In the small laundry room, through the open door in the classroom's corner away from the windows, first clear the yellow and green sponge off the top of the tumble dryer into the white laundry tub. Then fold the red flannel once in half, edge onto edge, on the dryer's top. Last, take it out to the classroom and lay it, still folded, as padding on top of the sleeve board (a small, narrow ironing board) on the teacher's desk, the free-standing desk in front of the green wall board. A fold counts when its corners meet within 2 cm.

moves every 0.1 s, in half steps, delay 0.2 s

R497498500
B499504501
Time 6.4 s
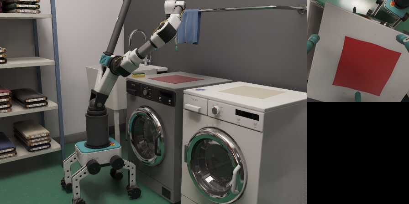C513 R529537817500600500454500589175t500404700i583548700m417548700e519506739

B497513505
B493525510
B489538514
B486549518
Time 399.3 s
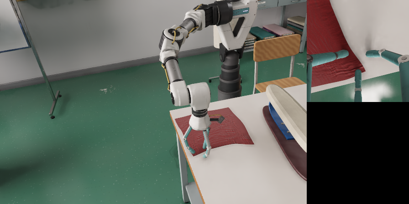C532 R526692447500600500439500421044t500471699i522513699m475515699e509596532

R498502508t500504500i496498500m503497500
R498502508t500504500i496497500m503498500
R498502510t500504500i496497500m503498500
Rt500504500i496498500m503498500
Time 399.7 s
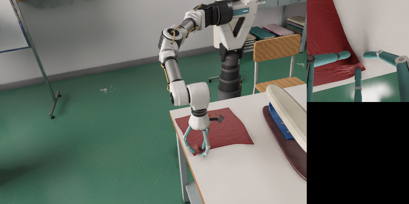C532 R526692448500600500439500421035t500475699i517510699m478514699e508596533

R498502510t500504501i496498500m502497501
Rt500504501i496498500m502497501
R498502508t500504500i496498500m503497500
R496504507t500506500i496498500m504497500
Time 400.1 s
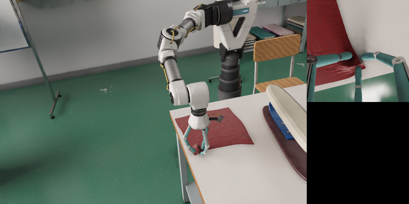C532 R526692448500600500439500421025t500479699i512507699m481512699e507595533

Ri496497500
Rt500505500i496497500m503497500
Rt500505500i495497500m503497500
Rt500505500i495497500m503497501
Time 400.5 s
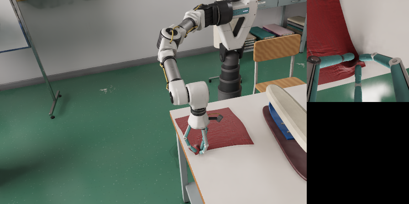C532 R525692449500600500439500421015t500485700i508505700m485510699e506595534

Rt500505500i494497499m504498500
Rt500506500i494497499m504497500
Rt500506500m505497500
Rt500506500i495497499
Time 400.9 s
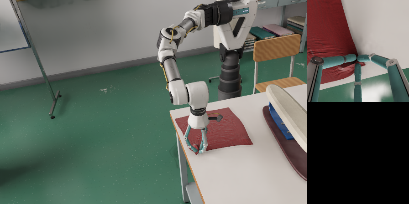C532 R525692449500600500439500421007t500490700i504502700m487507700e506595534

Rt500505498i494496497m505497498
Rt500511495i485491493m514492494
R501500504500504500500t500517493i477487489m521488491
R501486502500512500500t500518493i475485487m524487490e504494499
R502466509500522500500e497478503
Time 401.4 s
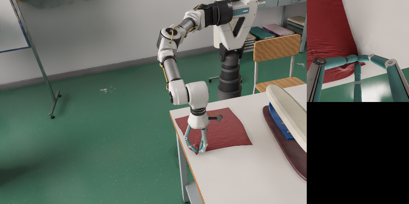C532 R525692449500600500439500421003t500494699i503502701m488506700e506595534

R499440520500528500500e482464514
R496422540500528500500
R490420564500520500500
R488428581498512500500
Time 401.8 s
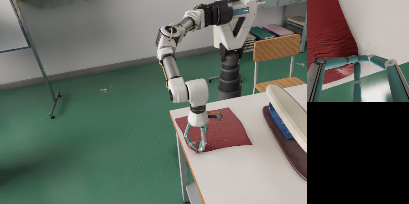C532 R525688450500600500431500428000t500495699i502502700m489505699e505591535

R484442597494504499500
R477460606488502497500
R472480611481500495500
R466500609472500495500
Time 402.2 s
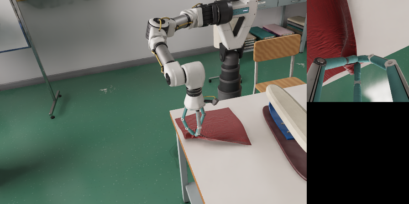C532 R523676462500600498425499434000t500495699i502502700m489505699e492584545

R464516602465500493500
R463522588463500491500
R471522567469500492500
R481516543479500495500
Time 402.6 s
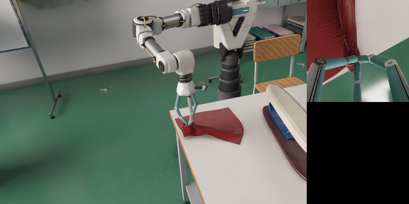C532 R517675479502599483424491435000t500495699i502502700m489505699e474586568

R493508521
hold
R501498504
hold
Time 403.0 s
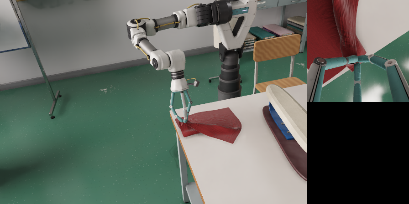C532 R514678486506595468424484437000t500495699i502502700m489505699e466592586

hold
hold
R498506516492500498500
R496514532484500496500
R491524553472500495500
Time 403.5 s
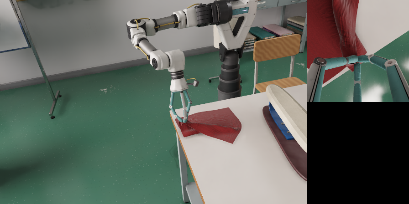C532 R513678487506595468424484437000t500495699i502502700m489505699e466593586

R488530565467500494500e480552629
R488536571463500493500
R491536570463498493500
R493532560467498494500
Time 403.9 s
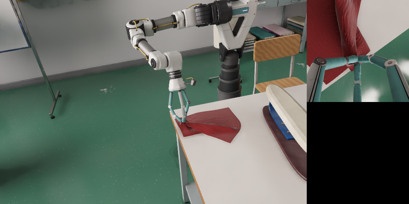C532 R512682493508590456423477440000t500495699i502502700m489505699e463597600

R494526548475500494500
R497516530484500496500
hold
hold
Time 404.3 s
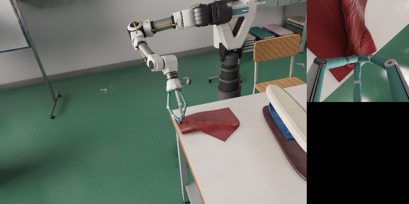C532 R510687502511579440423469445000t500495699i502502700m490505699e463605622

hold
hold
hold
hold
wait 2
